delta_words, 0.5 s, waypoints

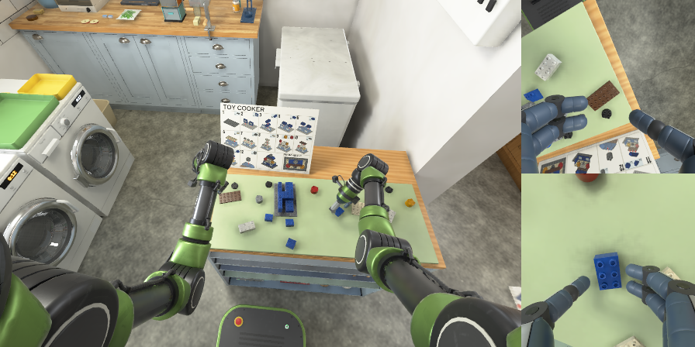R 322 879 430, -1 100 0, 82 1 57, 43, tips 0 -31 146, 12 29 146, -12 29 147. L -180 747 455, 0 100 0, -82 0 57, 44, tips 0 31 129, 12 -30 130, -12 -30 131. Base. Camera 932, 0 83 56, 100 0 0

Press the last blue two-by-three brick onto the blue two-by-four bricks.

R left 1 down 15 away 1 ccw 1 tipright 1 close 1t500500500i500500500m500500500 L right 0 open 1t500500500i500500500m500500500 B500500500
